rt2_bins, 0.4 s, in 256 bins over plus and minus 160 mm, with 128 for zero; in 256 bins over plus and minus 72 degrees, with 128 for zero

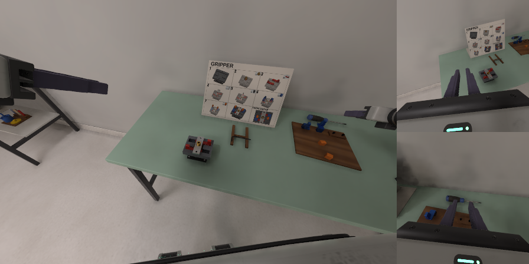R 522 -751 148, 74 -32 -59, -40 -92 -1, 35. L 455 191 376, 69 -43 -58, -53 -85 0, 19. Base. Head -7 48. Camera 149 -9 531, 67 -8 -74, -11 -99 0

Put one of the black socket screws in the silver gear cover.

0 128 125 82 127 127 132 185 128 128 128 128 128 128 217 128 128 128 128 128
